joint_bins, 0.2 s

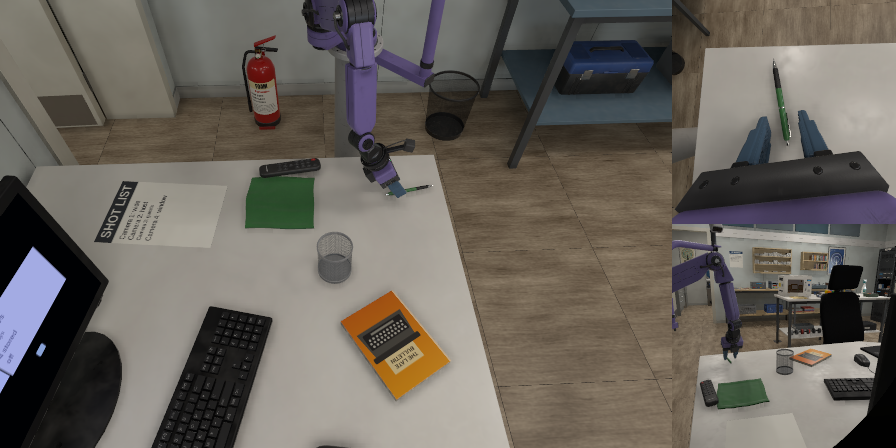R joints 0 -59 60 110 75 31 20, 220 348 35, -42 28 -86, 56 83 0, 40. Camera 940 774 924, -46 -41 -79, -67 74 1

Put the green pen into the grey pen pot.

129 126 136 123 134 127 121 122
